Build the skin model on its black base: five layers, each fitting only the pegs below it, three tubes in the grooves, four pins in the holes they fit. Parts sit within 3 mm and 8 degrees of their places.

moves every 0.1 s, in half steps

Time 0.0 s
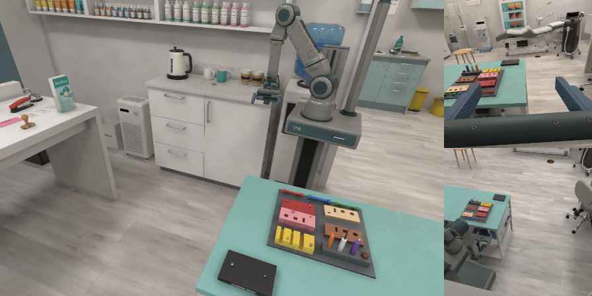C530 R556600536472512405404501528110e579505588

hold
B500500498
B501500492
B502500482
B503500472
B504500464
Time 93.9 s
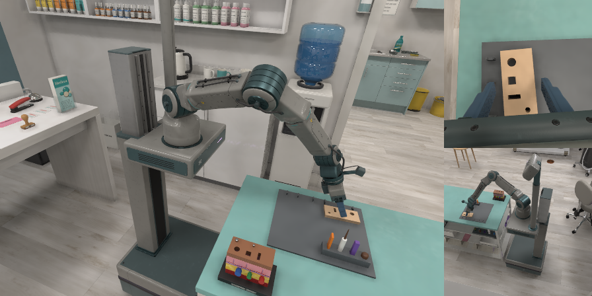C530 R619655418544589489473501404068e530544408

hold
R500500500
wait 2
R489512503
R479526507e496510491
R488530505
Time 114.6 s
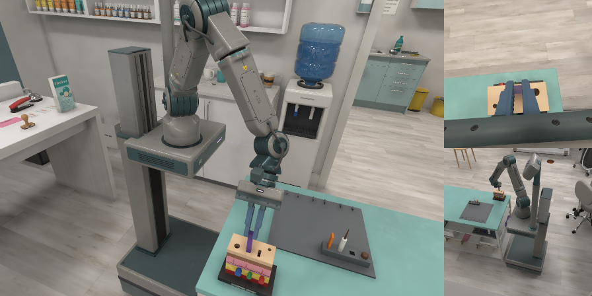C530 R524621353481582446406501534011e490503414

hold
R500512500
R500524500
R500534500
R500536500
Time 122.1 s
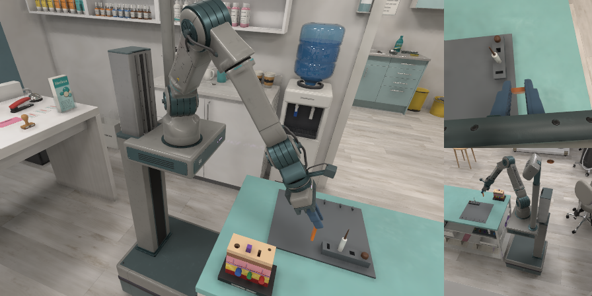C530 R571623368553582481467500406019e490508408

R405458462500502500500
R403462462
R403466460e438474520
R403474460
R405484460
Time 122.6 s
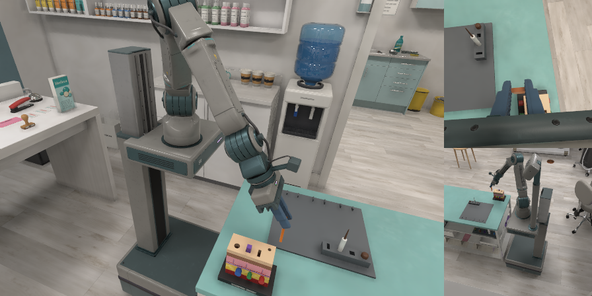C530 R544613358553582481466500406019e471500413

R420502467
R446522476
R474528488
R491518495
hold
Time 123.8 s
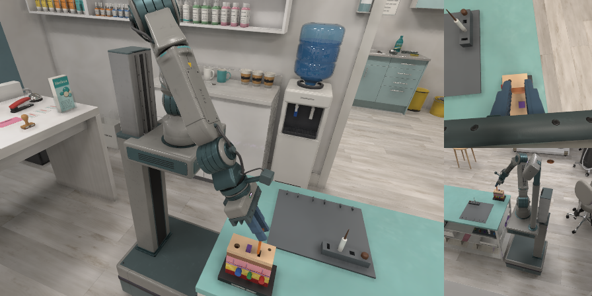C530 R532618353553583481466500406019e463504408

R502512499
R500510500
R500508500
R500506500
hold
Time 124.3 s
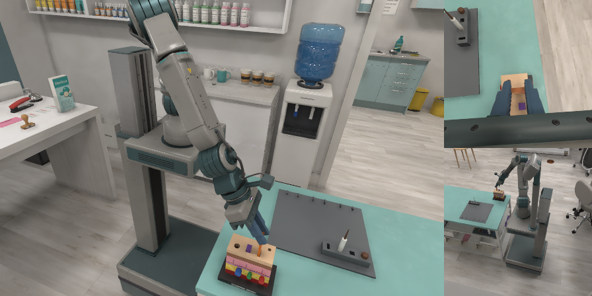C530 R533621353553583480465500406019e462506406

hold
hold
R500510500
R500524500
R500532500
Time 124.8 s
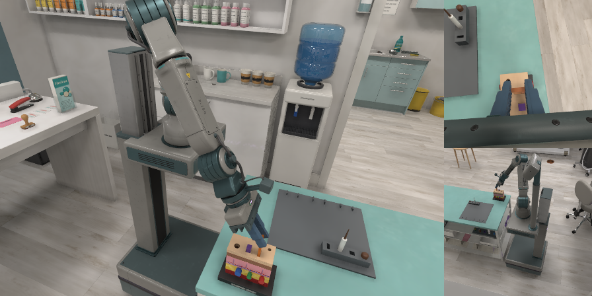C530 R533624352553583480465500406019e462508404

R500536500
R500536500
R500534500
R500530500
R499524502
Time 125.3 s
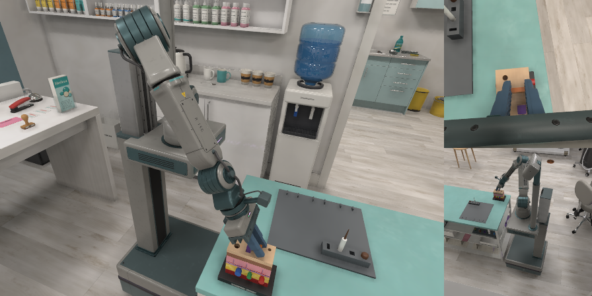C530 R533633353553583480465500406019e459515397

R500512500
hold
hold
R502502501500500500514
R502502501500500500509
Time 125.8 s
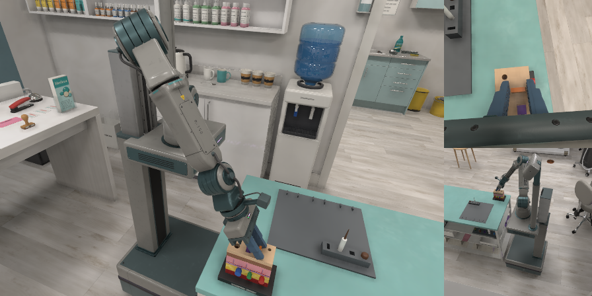C530 R533634353553582480465500406032e458516396

hold
R500502500
R498496499
R493474502
R493448502
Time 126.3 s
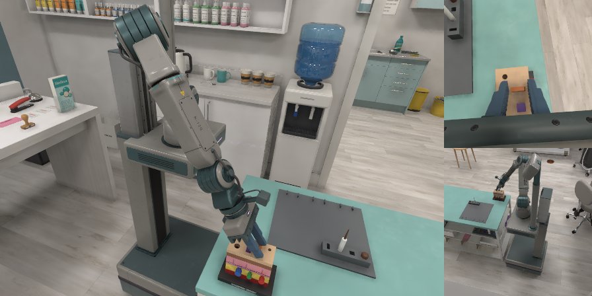C530 R532630353553582480465500406028e458515398

R523438494
R560444480500502500500
R587462467500504500500
R595476465500506500500
R598486464500508500500
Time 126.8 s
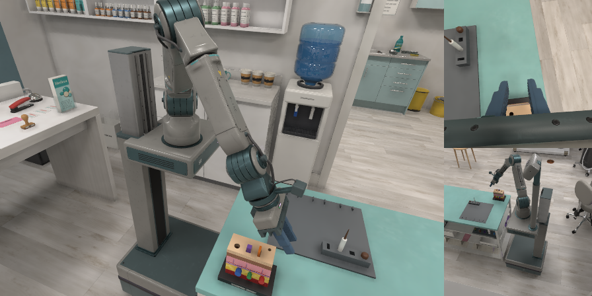C530 R550619346553582479462500408028e477508405

R598492464500508500500e591522501
R600496464500508500500e589528503
R599498466498510499500e591532507
R602498477498508499500e592534514
R602498492498508499500e588534521
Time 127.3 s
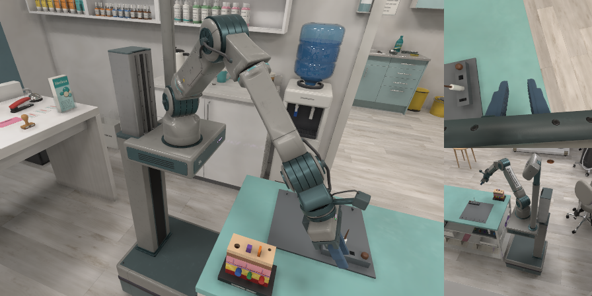C530 R578618338551582475455500411028e503515407

R596498515499508502500e582524534
R584496541499508502500e577510551
R559494571498508499500e553486561
R532496592498510499500e526468562
R509500600500510500500e509460557
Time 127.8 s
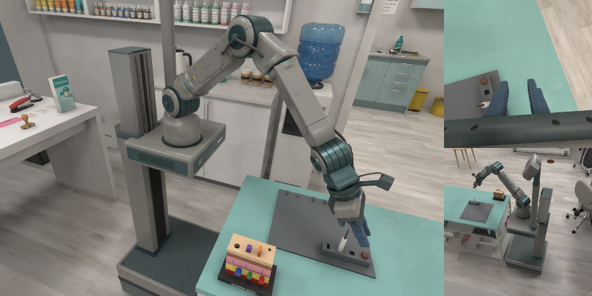C530 R594617354548582471448500415028e519515420

R500510600500508500500e504464551
R504530597500506500500e508480538
R509550586500506500500
R515570558500506500500
R520582533500506500500
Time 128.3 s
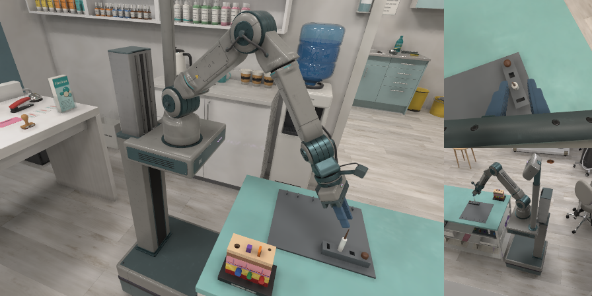C530 R597630375547582467443500418028e522513426

R518576511
R515558500
R509530498
R502510499
hold
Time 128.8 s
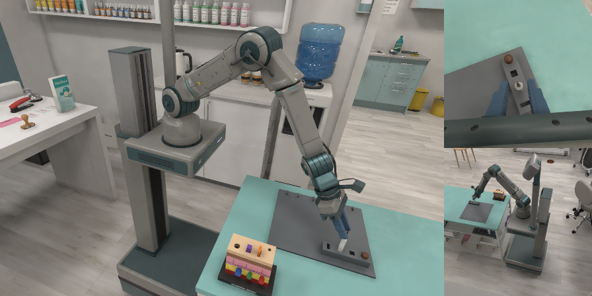C530 R599640375546582467442500419028e526521420

hold
hold
R505516497502500501495
R508532494
R510536493
R507526496
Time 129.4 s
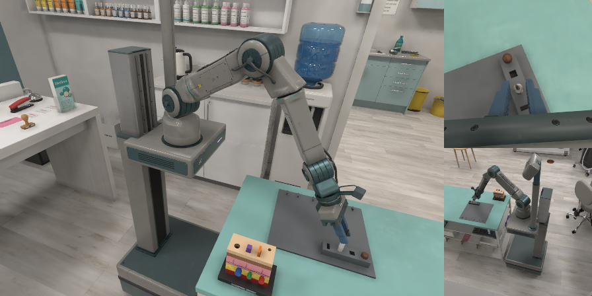C530 R601646374546583468442501419023e527526417

R505512497
R502506499
R500502500
hold
hold
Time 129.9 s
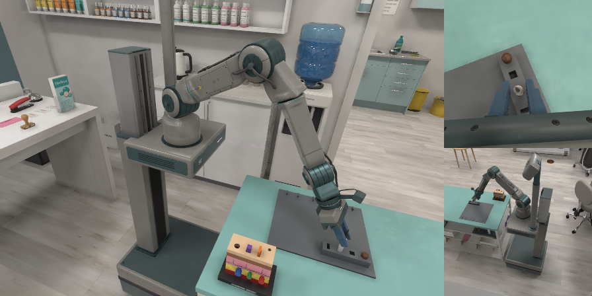C530 R601647374546583468442500418023e528528416

hold
R500500500500500500486
hold
hold
hold
R500494500
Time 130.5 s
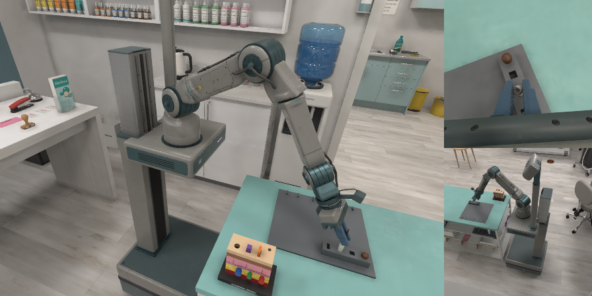C530 R601647374546583468442500418013e528528416

R500472500500500500495
R496446499
R474430495
R451426490
R427436485
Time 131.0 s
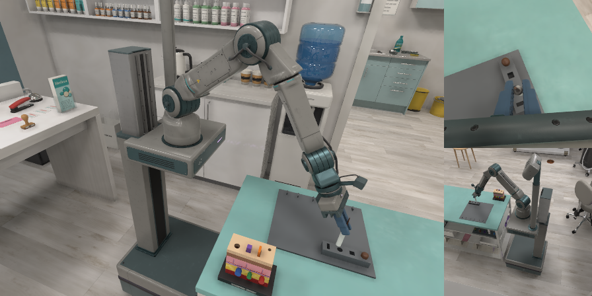C530 R596633373546583468442500418013e522517422

R413446483
R407454482
R406456481
R405458483
R403460483500502500500
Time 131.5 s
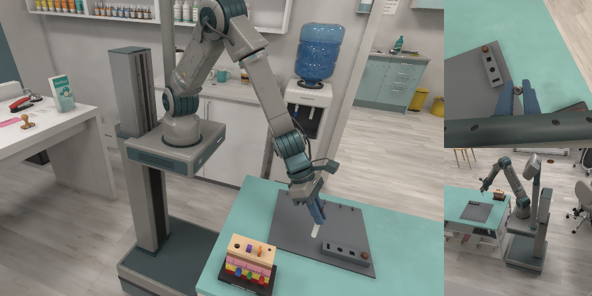C530 R571620369546583467442500419013e499503418

R404462481
R402464480
R401466482
R401468482
R399474482500502500500
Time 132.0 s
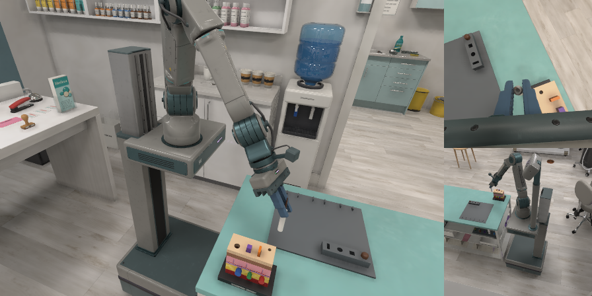C530 R545611364546582467441500419013e475495421

R400484480
R404502481
R413520483
R443536488
R473540494
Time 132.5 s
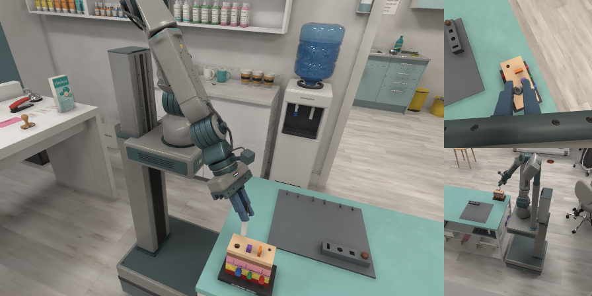C530 R521613360546582466441500420013e454497418

R492528498
R496512499
hold
hold
hold
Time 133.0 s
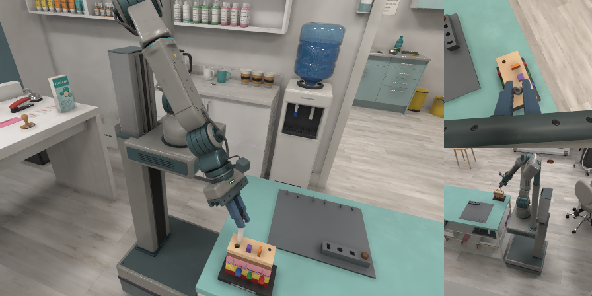C530 R520617360546582466440500420013e452500415

R495508490
R488516482
R492516485502500501500
R497512495
R499510502
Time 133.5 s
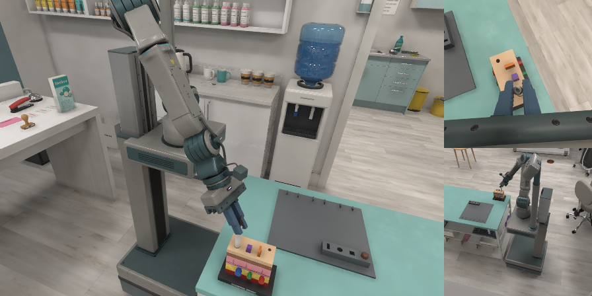C530 R519620357545583467441501420013e451502412

R499510502
hold
hold
hold
hold
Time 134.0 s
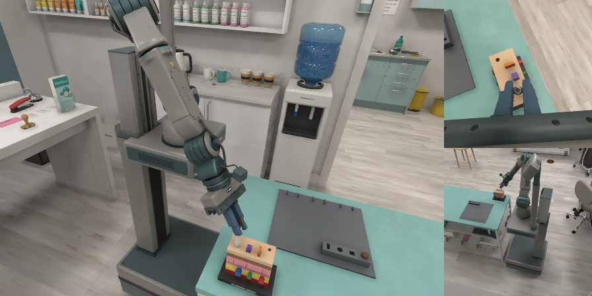C530 R518621357545583467440501420013e450503411

R500512500
R500524500
R500532500
R498536499e476536466
R500536500e473540465
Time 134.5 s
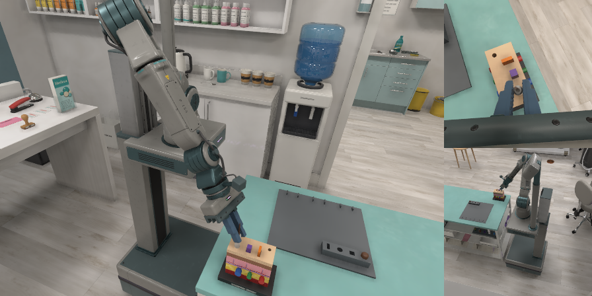C530 R518628357545583467440501420013e447509405

R500534500
R500530500
R500524500
R500512500
R500504500
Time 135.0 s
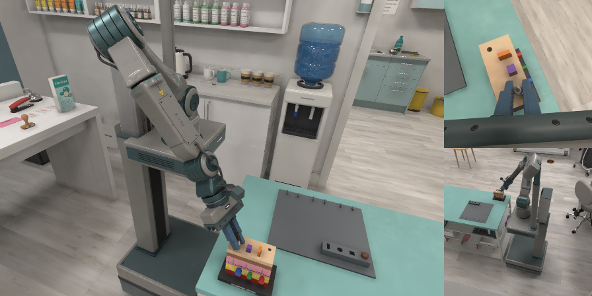C530 R518634357545583467440501420012e443516399

Re492508498
hold
hold
hold
R500500500
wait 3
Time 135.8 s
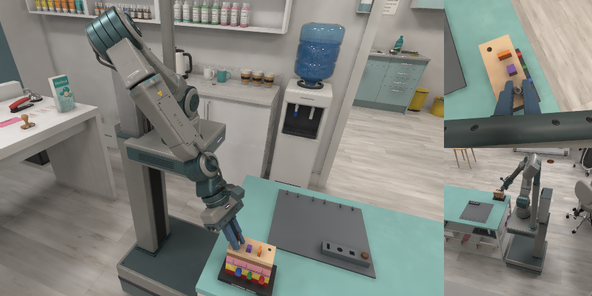C530 R518634357545583467440501420012e442517399

R500500500500500500517
hold
hold
hold
R500498500
R492478506
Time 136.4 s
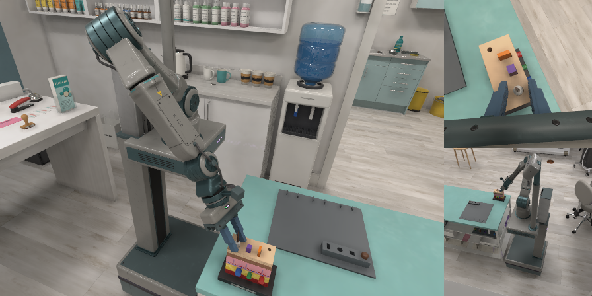C530 R518634357545583467440501420029e442516400

R484450514
R477420521
R477404523
R491398523
R512400522501500502500
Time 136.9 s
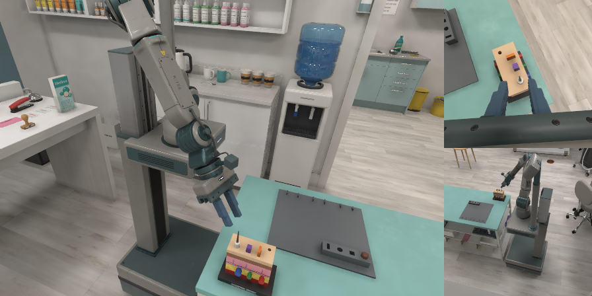C530 R514613362545583467440501420029e448496421

R548428514
R580462504501498502500
R597496495503498503500e581502492
R603518490503498503500
R605534489503498505500
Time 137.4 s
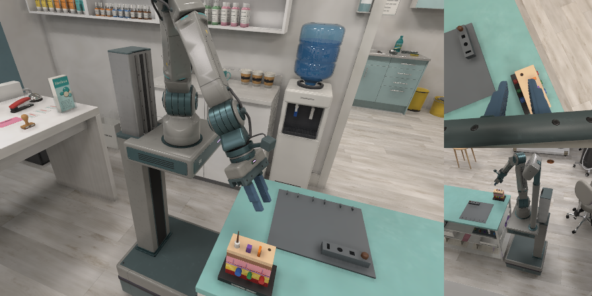C530 R534605363544585469441501419029e472491428

R605540489
R606542493501498504500e607534481
R603544496503498505500e612538493
R604544499e609544498
R602546500501500502500e600548500
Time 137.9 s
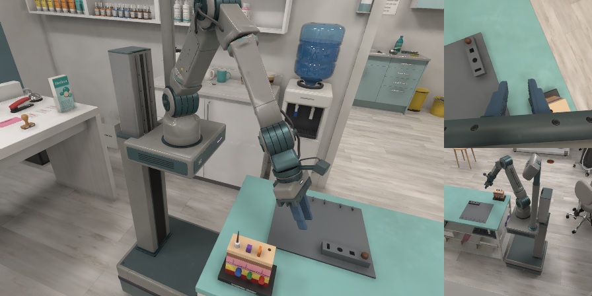C530 R562616360541587472442501418029e500501423

R600546506501498504500e595552502
R601548510503498505500e593556508
R600550514e590560513
R596552519501500502500e586562518
R593554523501498502500
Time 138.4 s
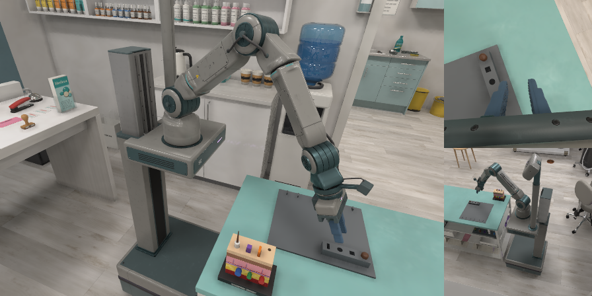C530 R589629363538589474443500418029e525516426

R594554527501498504500
R591558524501498502500
R587560523501500502500
R568556515501500502500e557580527
R551550510
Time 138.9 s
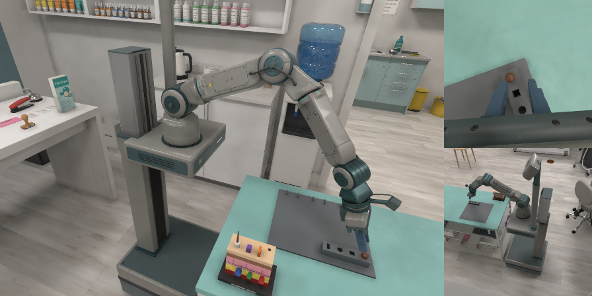C530 R612645369535591477444500417029e545537433

R530534504
R511516499
R502504501
hold
hold
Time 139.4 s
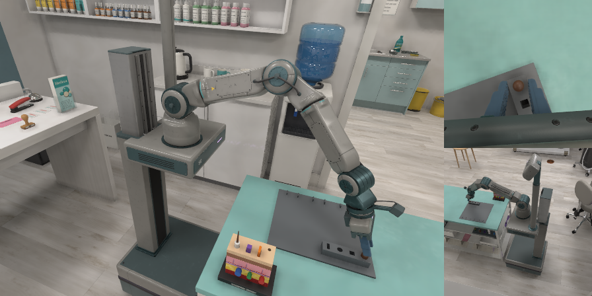C530 R616650369535591477444500417029e547543434

R501500498
R502512499
R505526497499500498500
R505530495
R503524497
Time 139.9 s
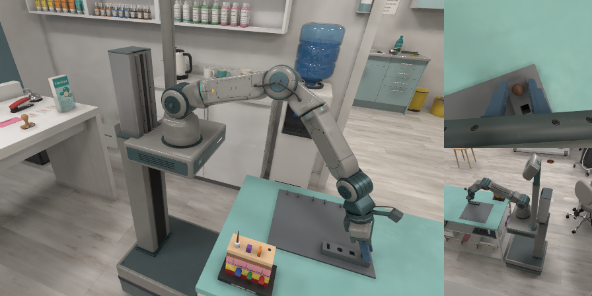C530 R617655369536590476444500417029e548547433

R502514499
hold
hold
hold
R500500500500500500481
hold
